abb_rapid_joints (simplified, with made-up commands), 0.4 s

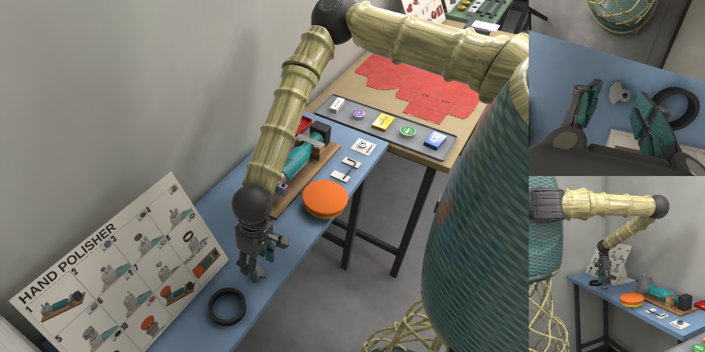R joints 92 12 58 112 79 60 -77, 537 110 56, 0 0 -100, 2 100 0, 58. Torso joints 808. Base. Camera 162 527 929, 44 -55 -71, -80 -59 -4
MoveAbsJ [91.6,12.4,58.2,111.6,78.6,60.3,-77.1], v10, fine, tool0;
g_MoveTo 57.6;
Set_torso [808.5];
Set_base [0.0,0.0,0.0];

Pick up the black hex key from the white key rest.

MoveAbsJ [95.1,21.0,58.4,119.0,79.1,61.7,-66.4], v200, fine, tool0;
Set_torso [803.6];
